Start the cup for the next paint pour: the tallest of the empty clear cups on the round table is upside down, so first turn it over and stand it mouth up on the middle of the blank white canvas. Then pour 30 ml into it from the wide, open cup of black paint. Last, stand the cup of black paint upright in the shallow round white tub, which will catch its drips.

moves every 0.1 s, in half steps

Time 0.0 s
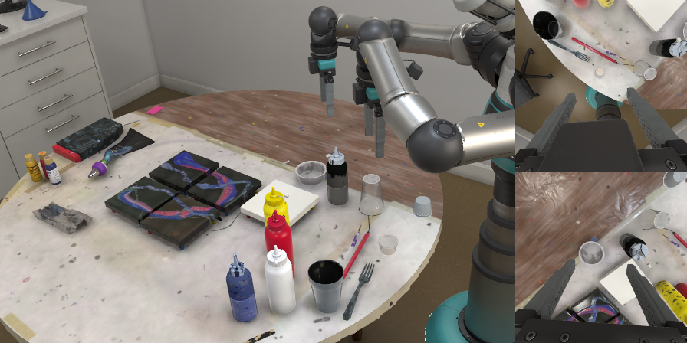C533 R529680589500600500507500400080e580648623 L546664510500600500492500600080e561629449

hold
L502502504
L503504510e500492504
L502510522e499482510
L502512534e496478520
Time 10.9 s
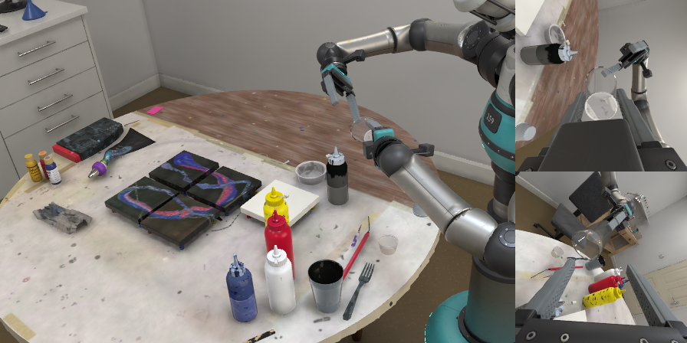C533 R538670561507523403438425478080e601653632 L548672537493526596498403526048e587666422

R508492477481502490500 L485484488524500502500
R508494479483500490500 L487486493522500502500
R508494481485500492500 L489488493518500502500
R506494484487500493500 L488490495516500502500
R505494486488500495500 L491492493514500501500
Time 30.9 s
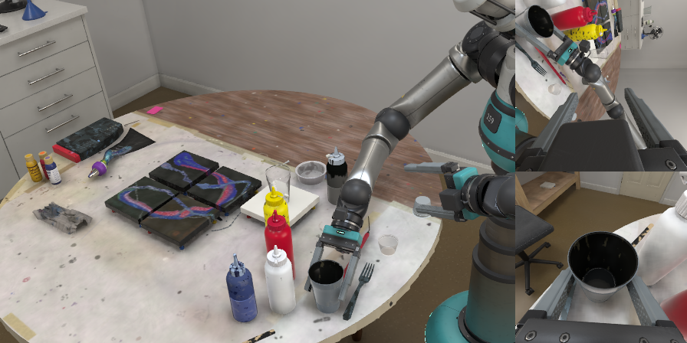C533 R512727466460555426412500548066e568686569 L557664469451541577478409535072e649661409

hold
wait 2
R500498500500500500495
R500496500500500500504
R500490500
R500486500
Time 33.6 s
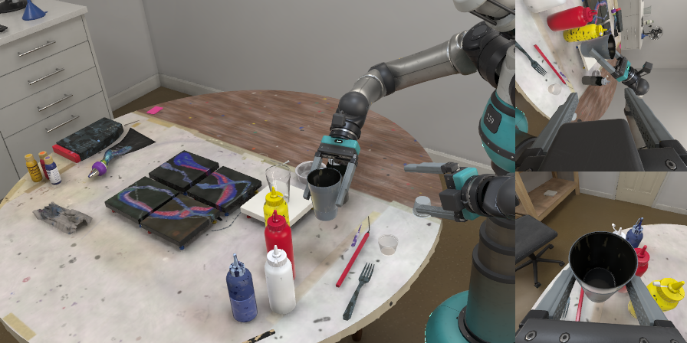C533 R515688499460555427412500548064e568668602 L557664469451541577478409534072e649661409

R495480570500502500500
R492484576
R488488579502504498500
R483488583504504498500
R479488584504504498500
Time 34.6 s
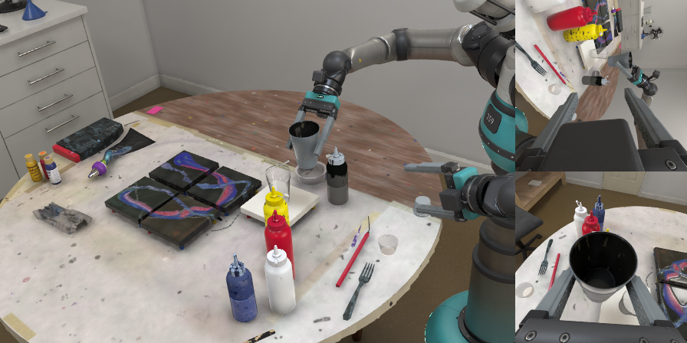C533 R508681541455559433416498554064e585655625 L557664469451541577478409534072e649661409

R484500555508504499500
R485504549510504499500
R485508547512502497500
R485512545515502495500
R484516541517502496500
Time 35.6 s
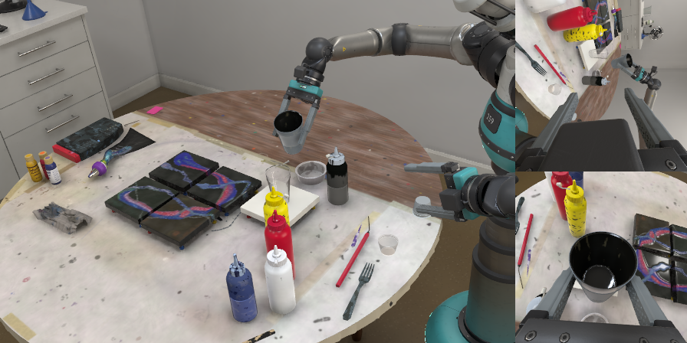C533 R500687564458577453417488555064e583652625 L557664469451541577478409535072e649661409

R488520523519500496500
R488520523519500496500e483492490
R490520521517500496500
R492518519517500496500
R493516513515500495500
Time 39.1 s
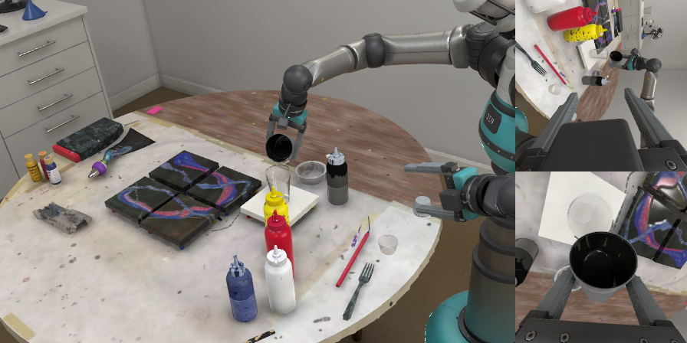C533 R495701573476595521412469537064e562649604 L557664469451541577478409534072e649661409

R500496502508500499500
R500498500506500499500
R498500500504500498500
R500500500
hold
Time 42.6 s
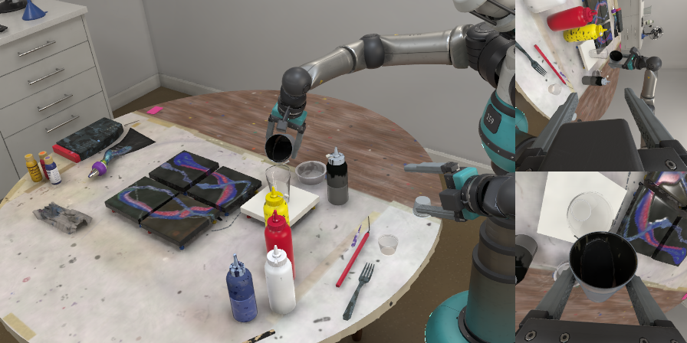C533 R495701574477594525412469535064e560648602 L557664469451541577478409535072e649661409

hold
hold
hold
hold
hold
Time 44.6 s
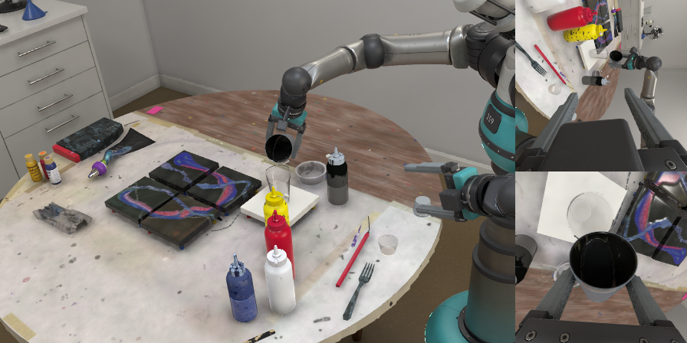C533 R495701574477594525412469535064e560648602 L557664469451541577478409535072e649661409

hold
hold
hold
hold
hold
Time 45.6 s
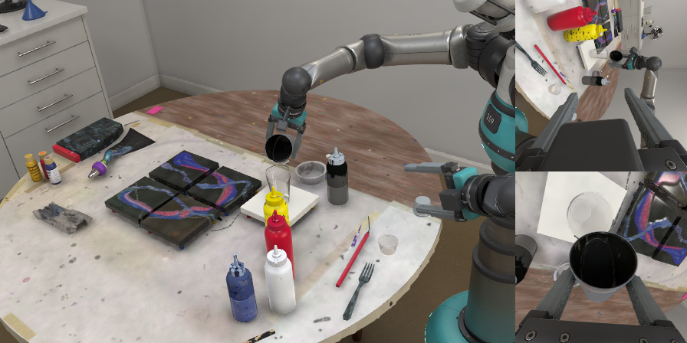C533 R495701574477594525412469535064e560648602 L557664469451541577478409535072e649661409

hold
hold
hold
hold
hold
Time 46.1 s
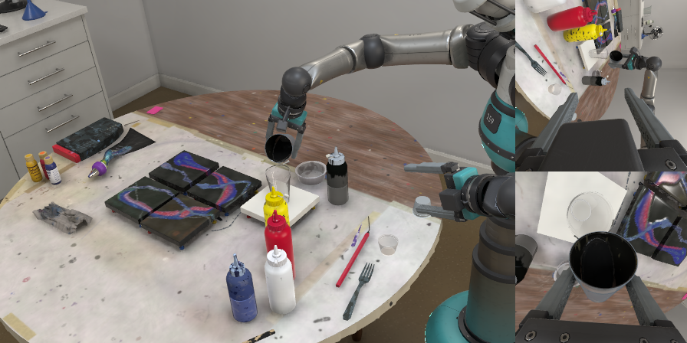C533 R495701574477594525412469535064e560648602 L557664469451541577478409535072e649661409

hold
hold
hold
hold
hold
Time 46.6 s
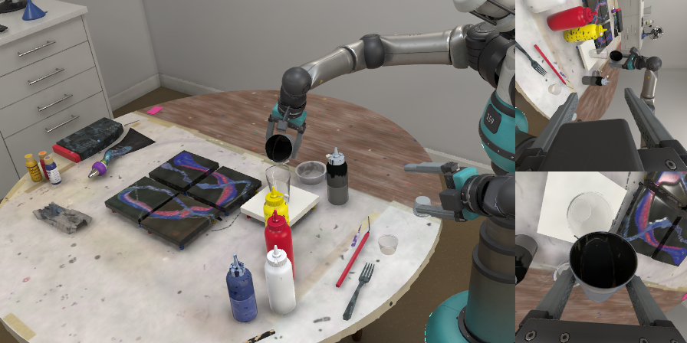C533 R495701574477594525412469535064e560648602 L557664469451541577478409535072e649661409

hold
hold
hold
hold
hold
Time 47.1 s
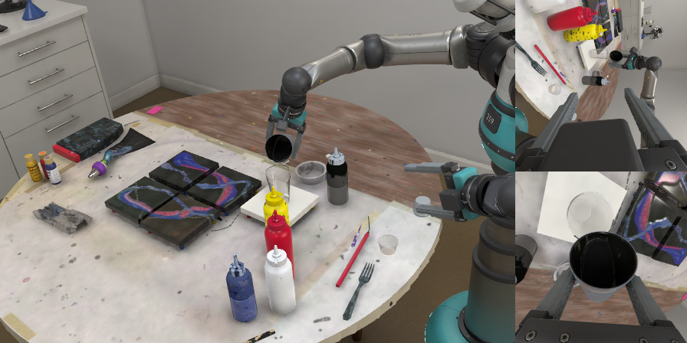C533 R495701574477594525412469535064e560648602 L557664469451541577478409535072e649661409

hold
hold
hold
hold
hold
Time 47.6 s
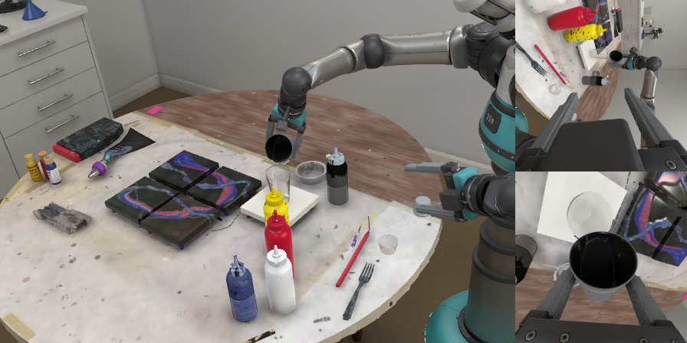C533 R495701574477594525412469535064e560648602 L557664469451541577478409535072e649661409

hold
hold
hold
hold
hold
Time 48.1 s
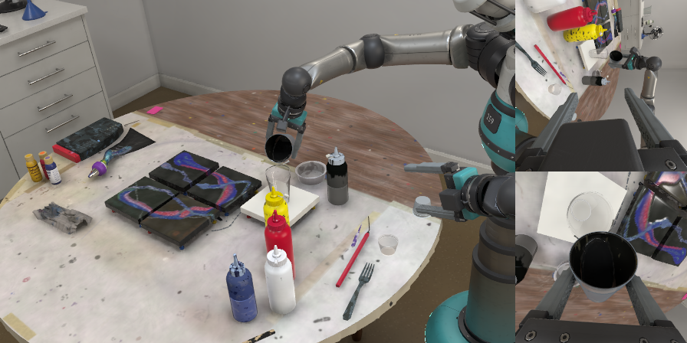C533 R495701574477594525412469535064e560648602 L557664469451541577478409535072e649661409

hold
hold
hold
hold
hold
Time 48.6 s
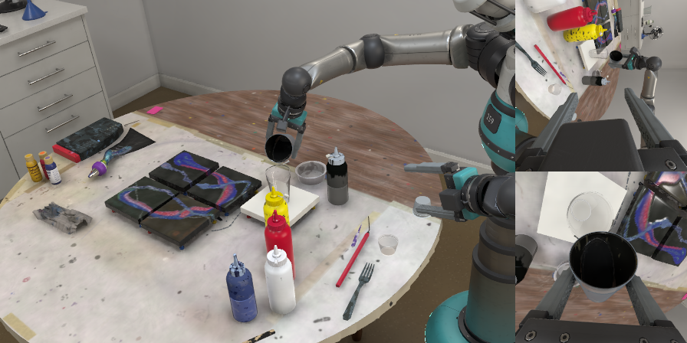C533 R495701574477594525412469535064e560648602 L557664469451541577478409535072e649661409

hold
hold
hold
hold
hold
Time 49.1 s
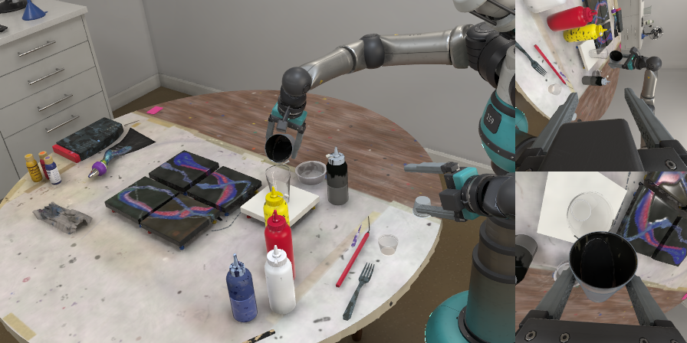C533 R495701574477594525412469535064e560648602 L557664469451541577478409535072e649661409

hold
hold
hold
hold
hold
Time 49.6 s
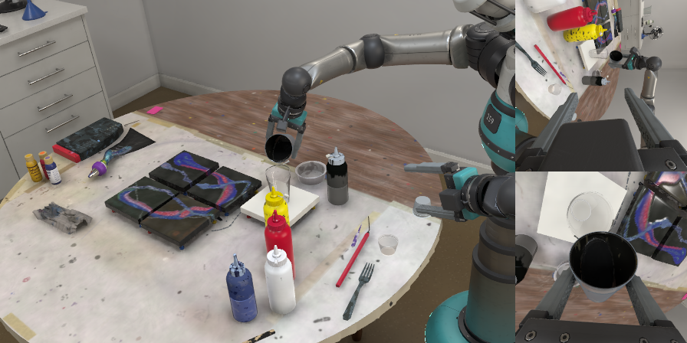C533 R495701574477594525412469535064e560648602 L557664469451541577478409535072e649661409

hold
hold
R500500500502500500500
hold
R498498498502500498500
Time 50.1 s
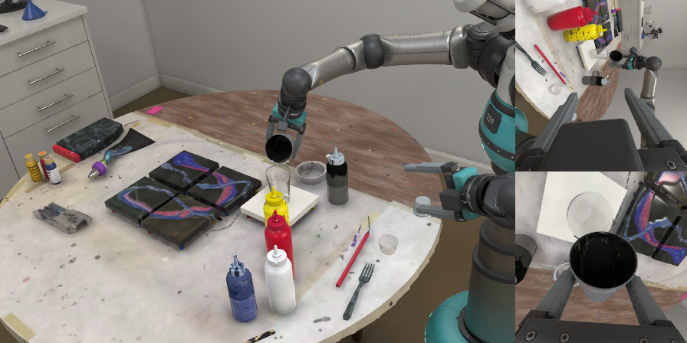C533 R495701574477594526412468535064e560649602 L557664469451541577478409534072e649661409

R498498498504500498500
R500498498506500499500
R500498498506500499500
R500496498506500499500
R500496498
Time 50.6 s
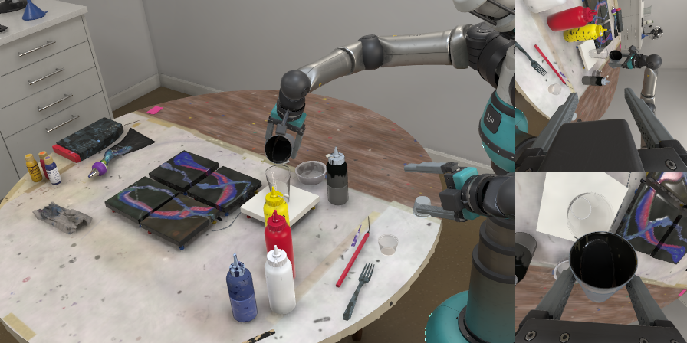C533 R495700573478593530411468534064e559648599 L557664469451541577478409535072e649661409

R500496498504500500500
R500498498504500498500
R498498498504500498500
hold
hold
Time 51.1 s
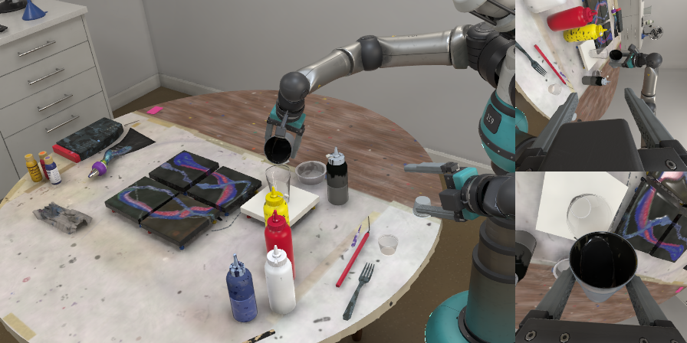C533 R495700573479592533411468533064e558648597 L557664469451541577478409534072e649661409

hold
hold
hold
hold
hold
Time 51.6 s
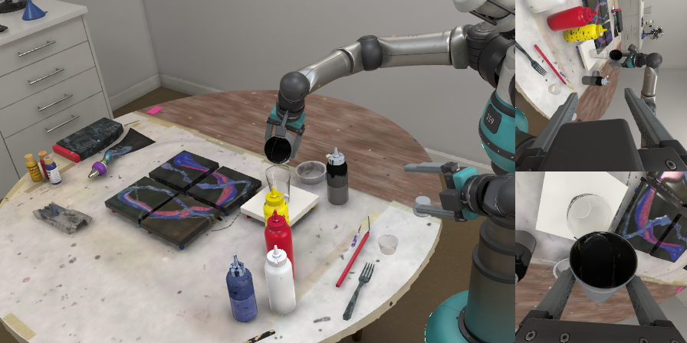C533 R495700573479592533411468533064e558648598 L557664469451541577478409535072e649661409

hold
hold
hold
hold
hold
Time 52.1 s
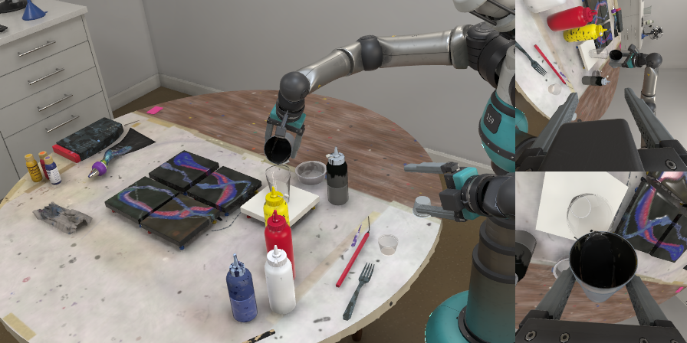C533 R495700573479592533411468533064e558648598 L557664469451541577478409535072e649661409

hold
hold
hold
hold
hold
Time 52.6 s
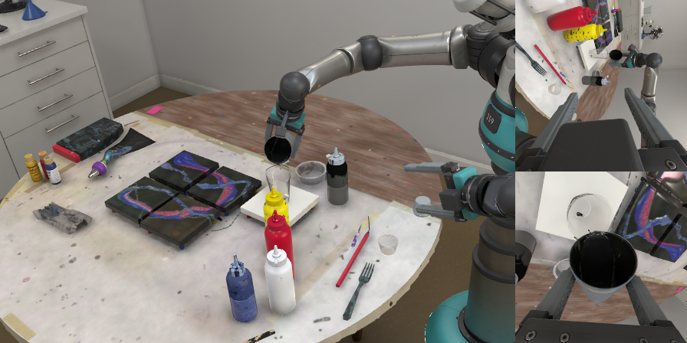C533 R495700573479592533411468533064e558648598 L557664469451541577478409535072e649661409

hold
hold
hold
hold
hold
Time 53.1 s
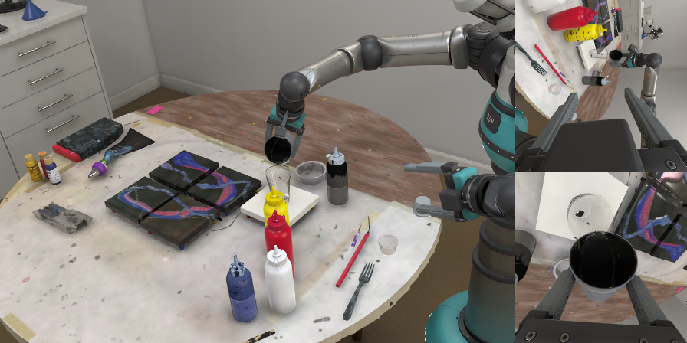C533 R495700573479592533411468533064e558648598 L557664469451541577478409535072e649661409

hold
hold
hold
hold
hold
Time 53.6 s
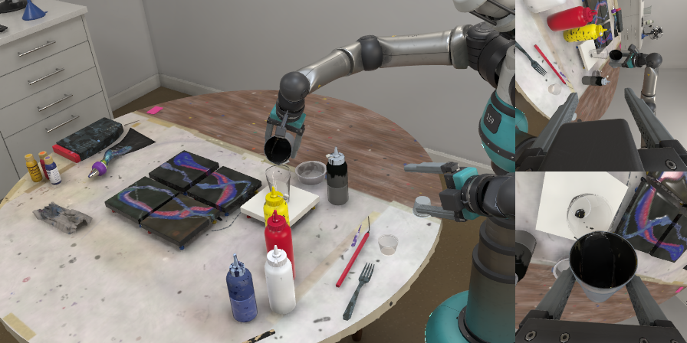C533 R495700573479592533411468533064e558648598 L557664469451541577478409535072e649661409

hold
hold
hold
hold
hold
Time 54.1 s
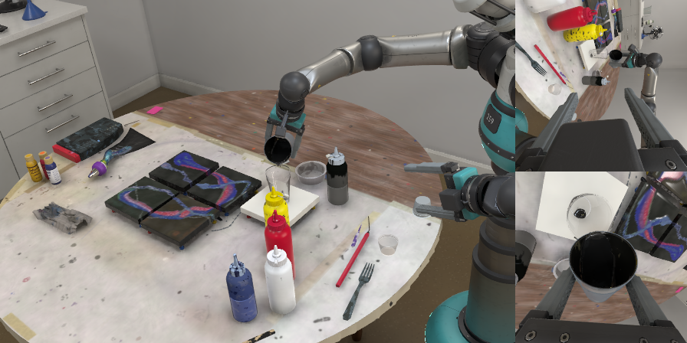C533 R495700573479592533411468533064e558648598 L557664469451541577478409535072e649661409

hold
hold
hold
hold
hold
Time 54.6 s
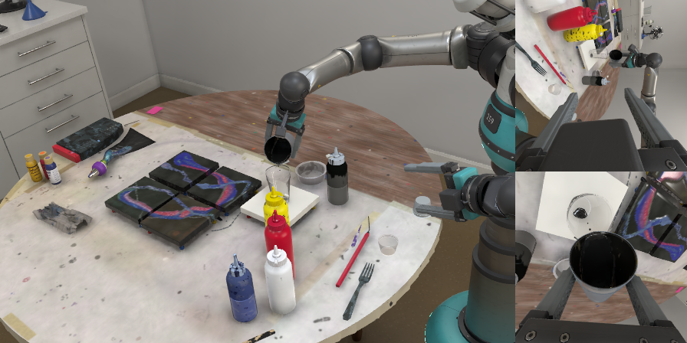C533 R495700573479592533411468533064e558648598 L557664469451541577478409535072e649661409

hold
hold
hold
hold
hold
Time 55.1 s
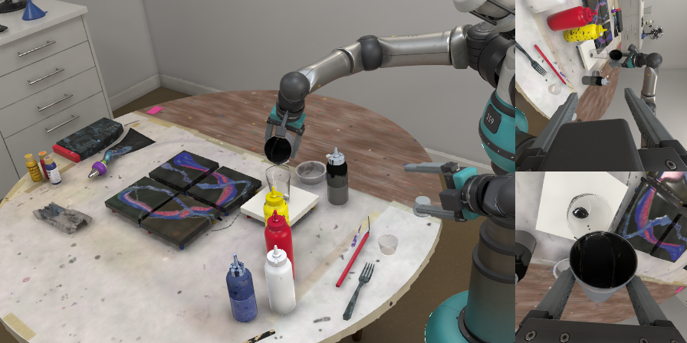C533 R495700573479592533411468533064e558648598 L557664469451541577478409535072e649661409

hold
hold
hold
hold
hold
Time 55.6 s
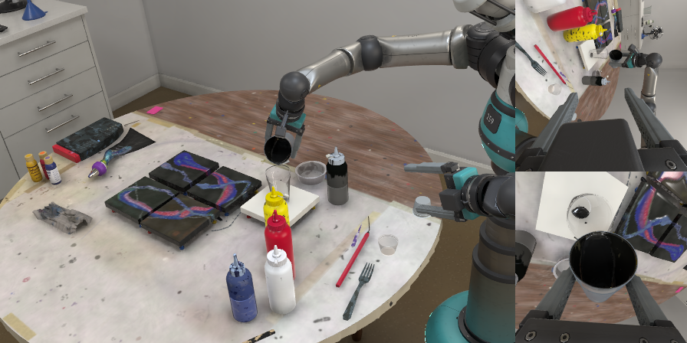C533 R495700573479592533411468533064e558648598 L557664469451541577478409535072e649661409

hold
hold
hold
hold
hold
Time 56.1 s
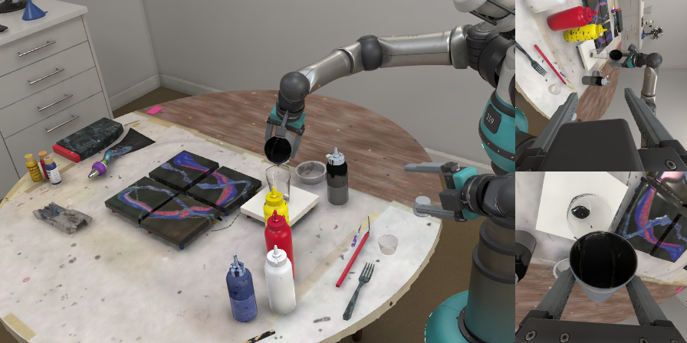C533 R495700573479592533411468533064e558648598 L557664469451541577478409535072e649661409

hold
hold
hold
hold
hold
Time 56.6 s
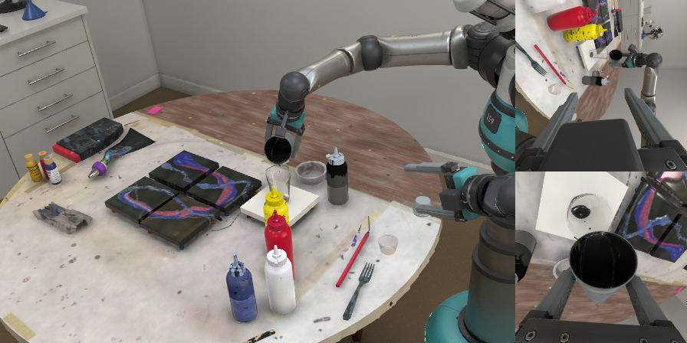C533 R495700573479592533411468533064e558648598 L557664469451541577478409535072e649661409

hold
hold
hold
hold
hold
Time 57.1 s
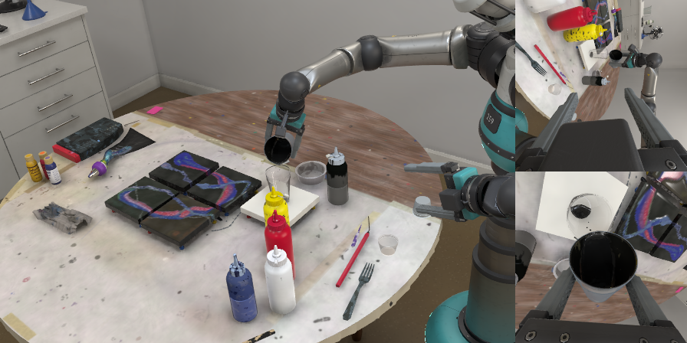C533 R495700573479592533411468533064e558648598 L557664469451541577478409535072e649661409

hold
hold
hold
hold
hold
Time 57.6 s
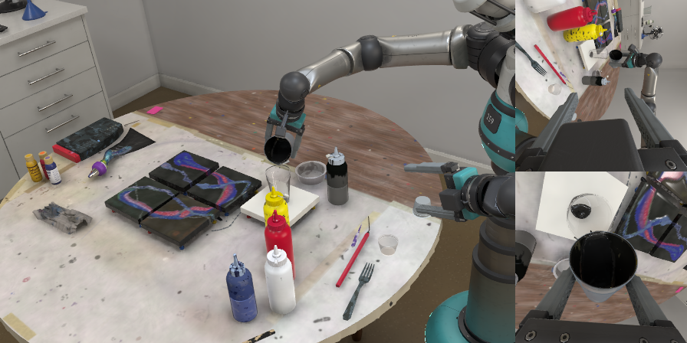C533 R495700573479592533411468533064e558648598 L557664469451541577478409535072e649661409

hold
hold
hold
hold
hold
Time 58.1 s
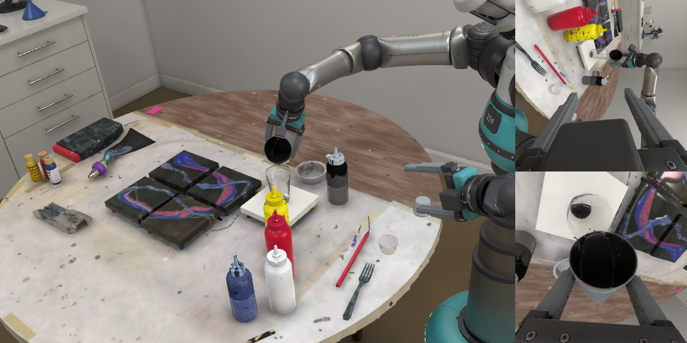C533 R495700573479592533411468533064e558648598 L557664469451541577478409535072e649661409

hold
hold
hold
hold
hold
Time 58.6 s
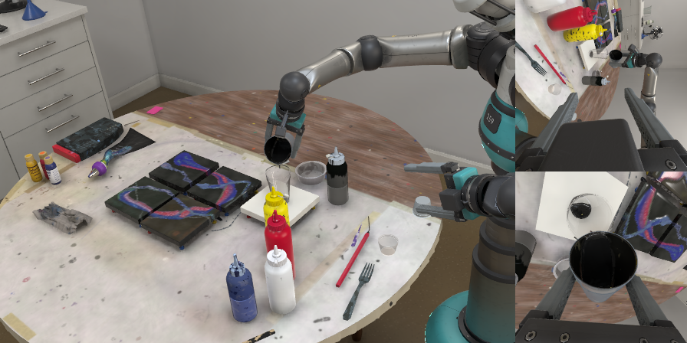C533 R495700573479592533411468533064e558648598 L557664469451541577478409535072e649661409

hold
hold
hold
hold
hold
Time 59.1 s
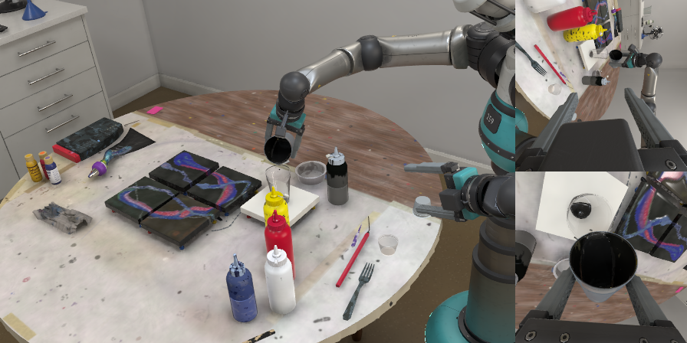C533 R495700573479592533411468533064e558648598 L557664469451541577478409535072e649661409

hold
hold
hold
hold
hold
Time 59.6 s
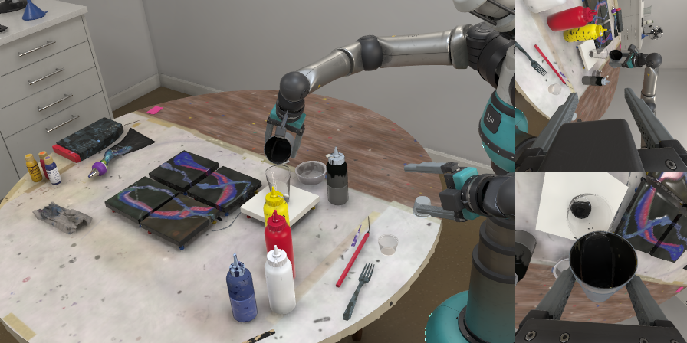C533 R495700573479592533411468533064e558648598 L557664469451541577478409535072e649661409

hold
hold
hold
hold
hold
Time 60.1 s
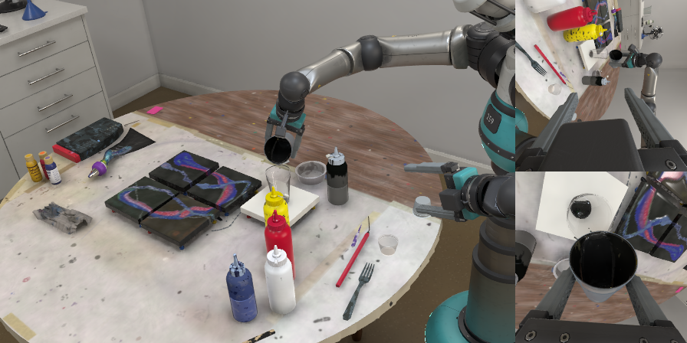C533 R495700573479592533411468533064e558648598 L557664469451541577478409535072e649661409

hold
hold
hold
hold
hold
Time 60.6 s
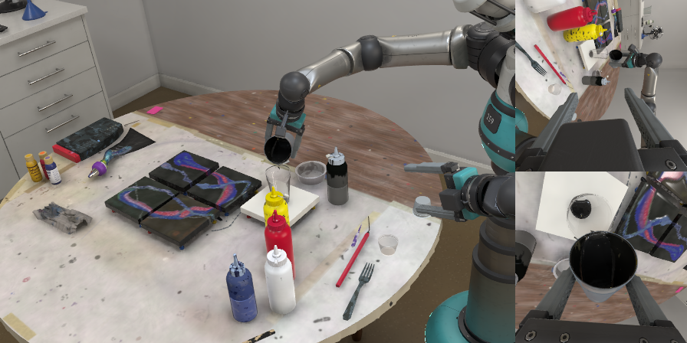C533 R495700573479592533411468533064e558648598 L557664469451541577478409535072e649661409

hold
hold
hold
hold
hold
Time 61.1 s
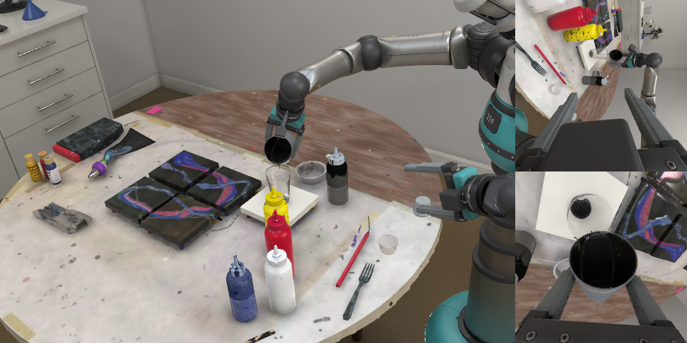C533 R495700573479592533411468533064e558648598 L557664469451541577478409535072e649661409

hold
hold
hold
hold
hold
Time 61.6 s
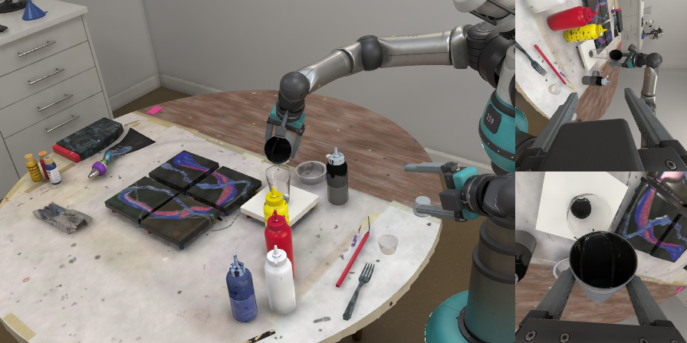C533 R495700573479592533411468533064e558648598 L557664469451541577478409535072e649661409

hold
hold
hold
hold
hold
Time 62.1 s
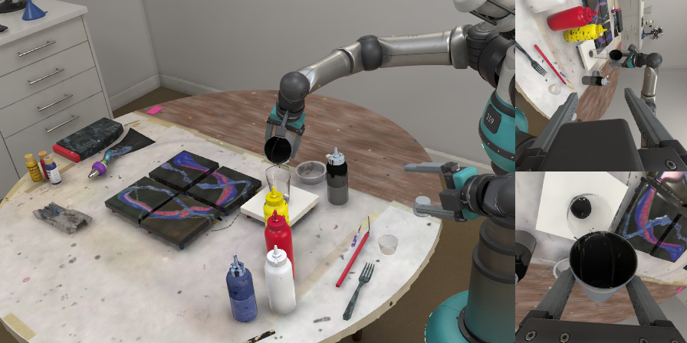C533 R495700573479592533411468533064e558648598 L557664469451541577478409535072e649661409

hold
hold
hold
hold
hold
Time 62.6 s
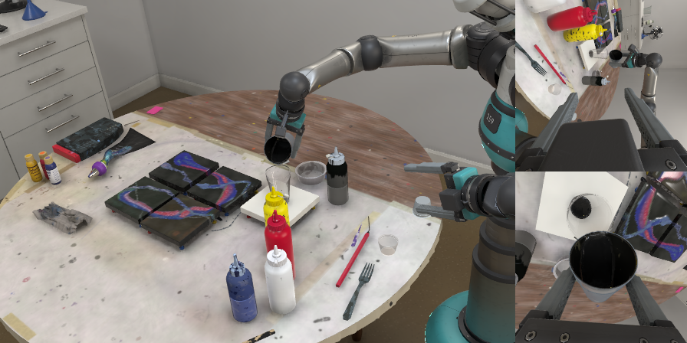C533 R495700573479592533411468533064e558648598 L557664469451541577478409535072e649661409

hold
hold
hold
hold
hold
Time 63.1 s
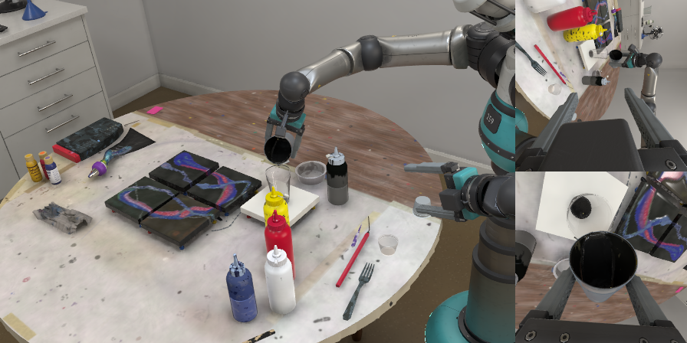C533 R495700573479592533411468533064e558648598 L557664469451541577478409535072e649661409

hold
hold
hold
hold
hold
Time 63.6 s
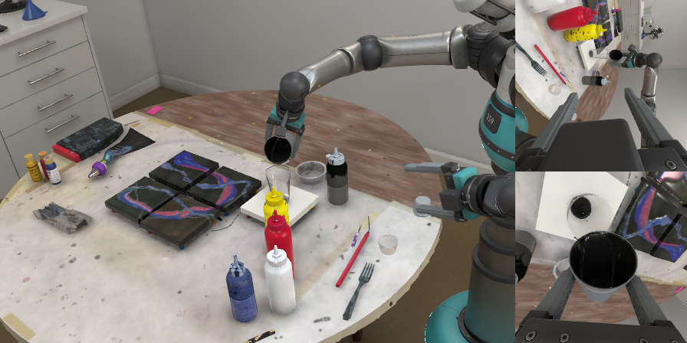C533 R495700573479592533411468533064e558648598 L557664469451541577478409535072e649661409

hold
hold
hold
hold
hold
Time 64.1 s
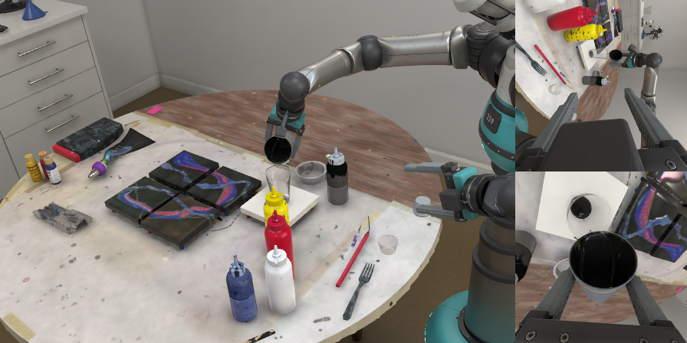C533 R495700573479592533411468533064e558648598 L557664469451541577478409535072e649661409

hold
hold
hold
hold
hold
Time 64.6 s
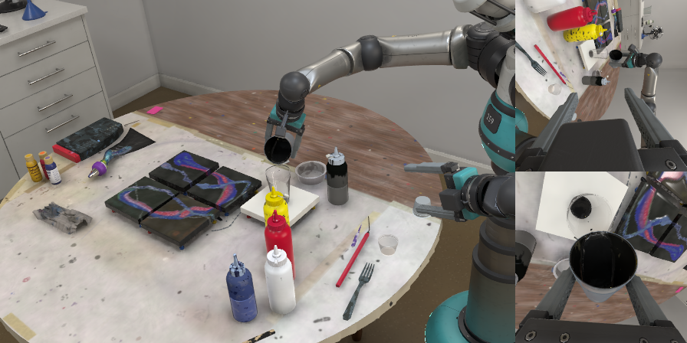C533 R495700573479592533411468533064e558648598 L557664469451541577478409535072e649661409

hold
hold
hold
hold
hold
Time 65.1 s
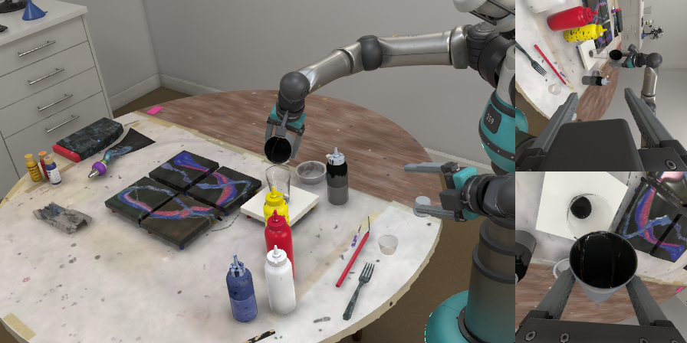C533 R495700573479592533411468533064e558648598 L557664469451541577478409535072e649661409

hold
hold
hold
hold
hold
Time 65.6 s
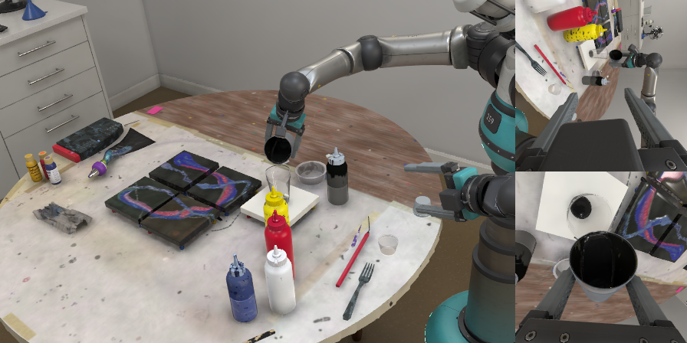C533 R495700573479592533411468533064e558648598 L557664469451541577478409535072e649661409

hold
hold
hold
R500500498
R500500498502500500500
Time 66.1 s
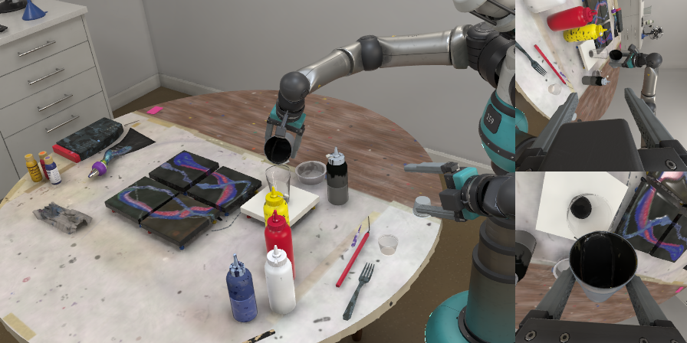C533 R495700572479592533411468533064e558648597 L557664469451541577478409535072e649661409

R500498498504500498500
R500498500504500498500
R500498498504500498500
R500498498506500499500
R500496496506500499500
